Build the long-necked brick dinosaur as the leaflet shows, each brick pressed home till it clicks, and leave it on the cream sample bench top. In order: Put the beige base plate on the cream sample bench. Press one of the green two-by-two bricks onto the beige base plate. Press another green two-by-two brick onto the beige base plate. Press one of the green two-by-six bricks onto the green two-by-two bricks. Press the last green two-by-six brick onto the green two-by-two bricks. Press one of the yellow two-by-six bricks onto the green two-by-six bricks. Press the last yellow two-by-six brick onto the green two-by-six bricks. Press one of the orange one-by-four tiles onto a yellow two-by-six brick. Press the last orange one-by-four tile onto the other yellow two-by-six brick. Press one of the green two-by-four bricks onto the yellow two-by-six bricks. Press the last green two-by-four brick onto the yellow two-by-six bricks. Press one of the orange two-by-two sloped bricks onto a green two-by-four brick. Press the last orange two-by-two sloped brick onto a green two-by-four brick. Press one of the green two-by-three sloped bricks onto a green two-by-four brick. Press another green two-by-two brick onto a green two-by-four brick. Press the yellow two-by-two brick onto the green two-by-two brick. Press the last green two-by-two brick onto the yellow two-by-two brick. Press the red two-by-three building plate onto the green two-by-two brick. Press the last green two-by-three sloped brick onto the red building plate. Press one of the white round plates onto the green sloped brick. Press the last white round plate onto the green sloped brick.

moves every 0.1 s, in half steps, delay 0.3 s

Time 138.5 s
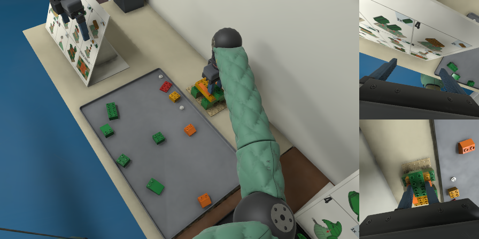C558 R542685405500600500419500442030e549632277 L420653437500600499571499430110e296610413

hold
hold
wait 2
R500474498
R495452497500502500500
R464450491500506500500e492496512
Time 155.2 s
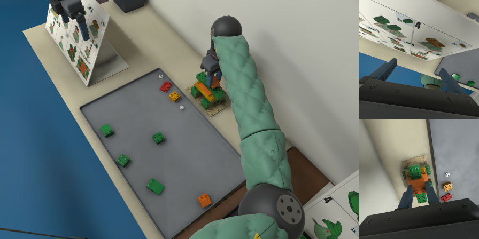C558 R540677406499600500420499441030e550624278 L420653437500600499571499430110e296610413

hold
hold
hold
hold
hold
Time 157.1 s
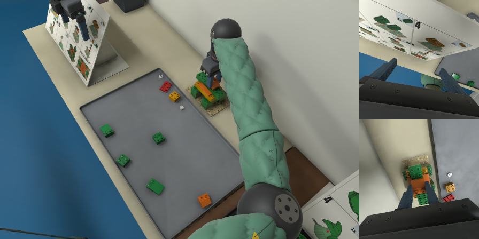C558 R541680407499600500419499441030e549625279 L420653437500600499571499430110e296610413

R499508496
R499512496
R499516496
Re485520515
R501512496
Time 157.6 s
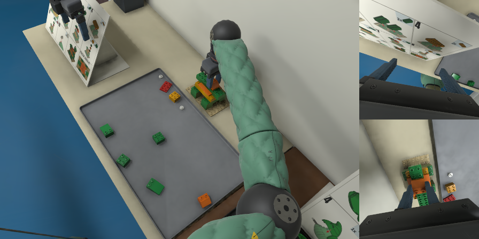C558 R541681407500600500419500441030e549626279 L420653437500600499571499430110e296610413

hold
R501506496
R501500496
hold
R499498496
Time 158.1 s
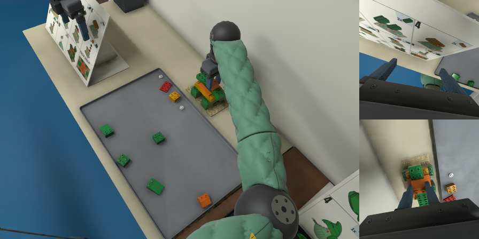C558 R541681407500600500419500441030e548627279 L420653437500600499571499430110e296610413

hold
hold
R499498496500500500516
hold
hold
hold
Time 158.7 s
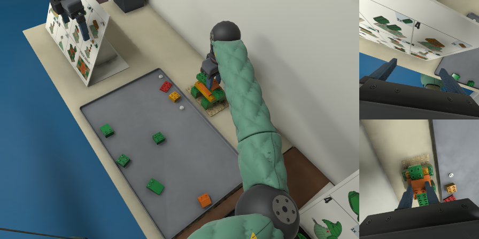C558 R541681407500600500419500441030e549627279 L420653437500600499571499430110e296610413

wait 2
R500472498
R500452492
R497446464500502500500
R493466430
R492488406500504500500
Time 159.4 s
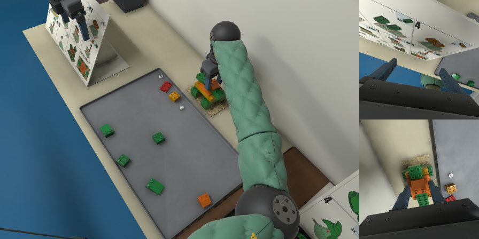C558 R541680407500600500419500441046e549627279 L420653437500600499571499430110e296610413

R492506396
R489518392500504502500
R487518392500504502500
R489520390498504500500
R489520390498504500500
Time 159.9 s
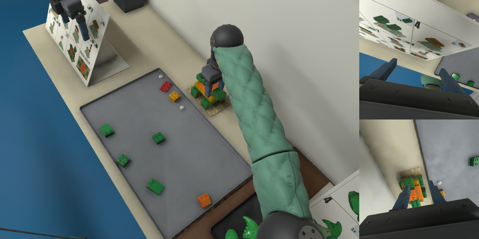C558 R539674390500600500418500443046e558626264 L420652437500600499571499430110e296610413

R490520388498504500500
R490518388500504502500
R489520390500504502500
R489520390
R487520392498504500500
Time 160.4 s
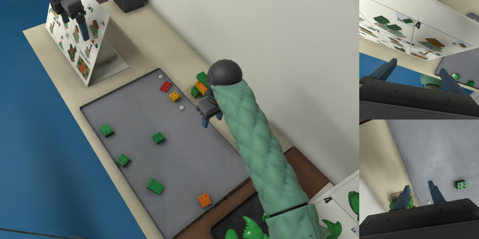C558 R536679363500600500416500446046e566631239 L420653437500600499571499430110e296610413

R489518390
R489520390498504500500
R491518390500504500500
R491520392500504502500
R492520396500504502500
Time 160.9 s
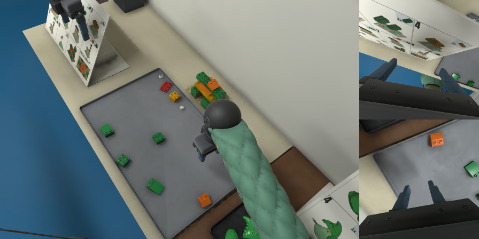C558 R533685336500600500414500448046e569633214 L420653437500600499571499430110e296610413

R493526424498504500500
R495532454
R496530480
R498518492
R500506498
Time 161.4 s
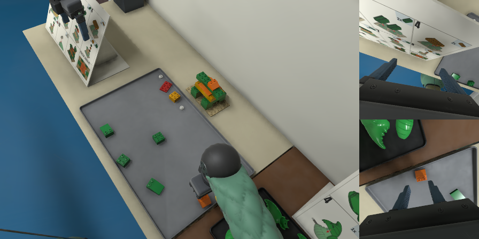C558 R531690311500600501413500452046e568633189 L420652436500600499571499430110e296610413

hold
hold
hold
R500510498
R500522498
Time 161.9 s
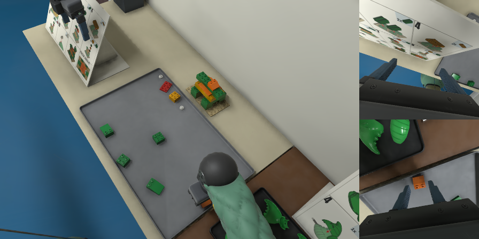C558 R531695308500600500412500452046e568634187 L420653437500600499571499430110e296610413

R497526496
R500522498
R500514498
R500506498
hold
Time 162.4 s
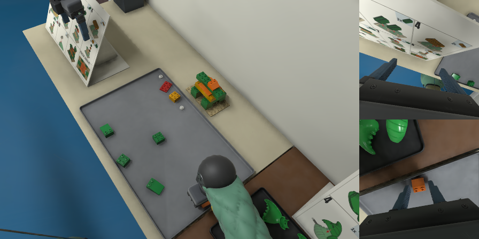C558 R531699308500600500412500452046e567636187 L420653437500600499571499430110e296610413

R500500498
hold
hold
R502496498500500500460
R500496498500500500460
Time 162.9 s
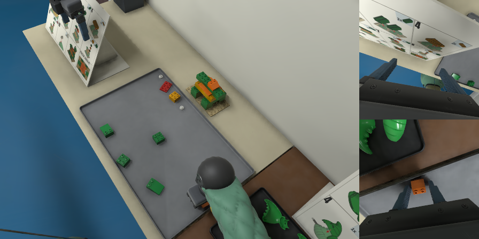C558 R530701308500600500412500452046e567637187 L420653437500600499571499430110e296610413

R499498496500500500460
R499498496502500500460
hold
hold
hold
hold
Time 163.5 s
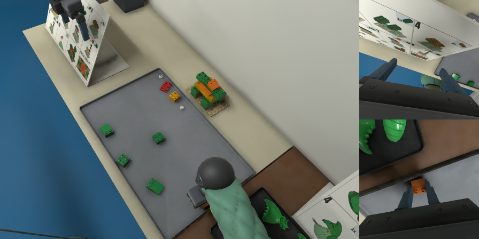C558 R531701308500600500412500452030e567637187 L420653437500600499571499430110e296610413

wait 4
R500500500
hold
hold
hold
R500480498500504502500
R500462500500508502500
R502448508500520500500
R501452518500534500500
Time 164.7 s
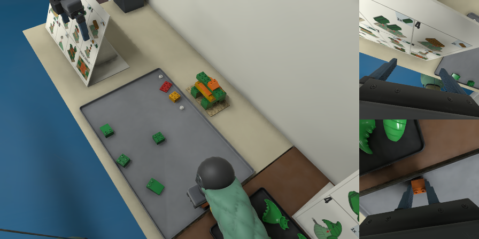C558 R531701308500600500412500452030e567637187 L420653437500600499571499430110e296610413

R500462533500540500500
R502474542500542500500
R504482550500542500500
R504484552500540500500
R502486553500540500500
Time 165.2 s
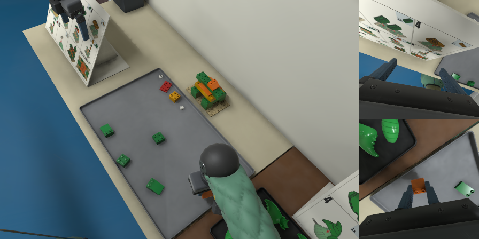C558 R531690314499600500403500475030e568635191 L420653437500600499571499430110e296610413

R502486551500540500500
R503486548502540500500
R504484550502542498500
R504484550500542498500e495506560
R502484553500540500500
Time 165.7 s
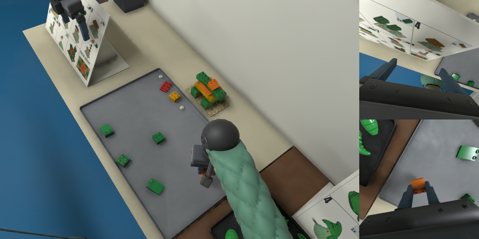C558 R532687327499600500401499511030e568639205 L420653437500600499571499430110e296610413

R502486553502540500500
R502486551502542500500
R502484551500542500500
R502482551500542500500
R502486551500540500500
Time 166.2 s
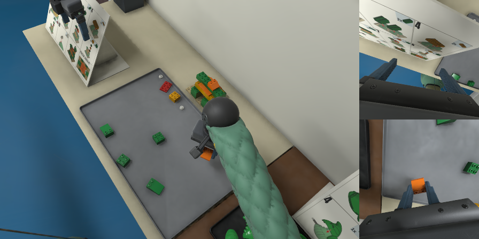C558 R533684341500600500411500546030e566640218 L420653437500600499571499430110e296610413

R502486551502540500500
R502486553502542500500
R502484551500542498500
R502484553500542500500
R502484553500540500500
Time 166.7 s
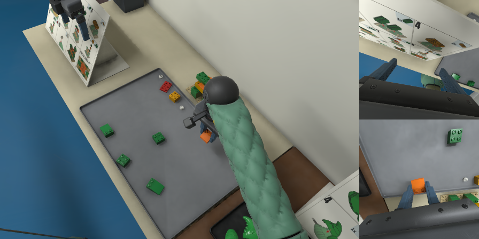C558 R533681354499600500434499575030e564642232 L420653437500600499571499430110e296610413

R504486550502540500500
R502484551502540500500
R504486550502542500500
R502484551500542500500
R502486551500542498500
